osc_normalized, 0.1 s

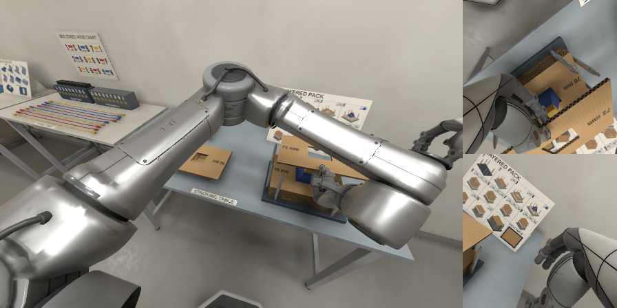R 581 -434 263, 8 1 -100, 99 -8 8, 56, tips 13 15 134, 26 87 135, 7 87 135, -11 43 71. L 504 -165 205, 100 -4 -6, 6 -3 100, 2, tips 16 -37 134, 25 -56 134, 6 -55 134, -11 -46 60. Base. Head 14 41. Camera 136 17 553, 73 19 -66, 25 -97 0

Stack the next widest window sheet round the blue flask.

[0.000, 0.000, 0.000, 0.000, 0.000, 0.000, -0.08, 0.000, 0.000, 0.000, 0.000, 0.000, 0.000, 0.000, 0.000, 0.000, 0.000, 0.000, 0.000, 0.000, 0.000, -0.061, 0.022, -0.001, 0.007, 1.00, 0.000, 0.000, 0.000, 0.000, 0.000, 0.000, 0.000, 0.000, 0.000, 0.000, 0.000, 0.000, 0.000, 0.000, 0.000, 0.000, 0.000]
